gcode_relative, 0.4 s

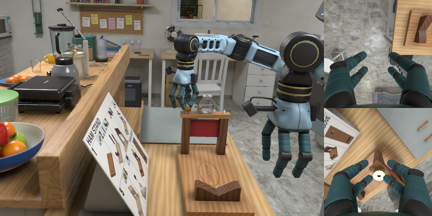R 561 -68 226, 0 -1 -100, -69 -73 1, 38, tips 19 -27 131, 19 27 131, -19 20 129, -19 -20 129. L 401 468 281, 0 0 -100, 2 -100 0, 46, tips 19 31 131, 19 -31 131, -19 -31 131, -19 31 131. Base. Camera 646 1018 573, -1 -95 -32, -100 0 3

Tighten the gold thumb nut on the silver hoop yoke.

T1 G91 G1 X0.0 Y-0.7 Z3.2 A0.3 B-0.1 C-0.2 S37.6
T1 M100 (middle) 0.0 6.8 1.3
T1 M100 (ring) 0.0 -6.2 1.4
T2 G91 G1 X0.0 Y0.0 Z0.0 A0.0 B0.0 C0.0 S45.8
